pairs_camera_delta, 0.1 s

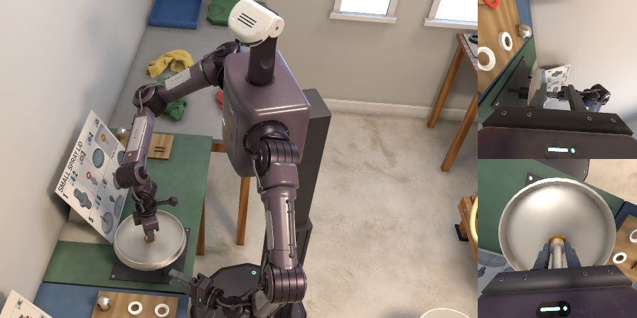R -300 251 1687, -5 72 69, 36 66 -66, 29. L -195 359 1512, -89 -35 30, 5 -72 -69, 41. Base. Camera 1476, 5 -72 -69

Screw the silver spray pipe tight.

R: position x=+0 y=+1 z=+0 rotation rx=+0.0 ry=+0.5 rz=+0.4 grip=+15 | L: position x=+0 y=+0 z=+0
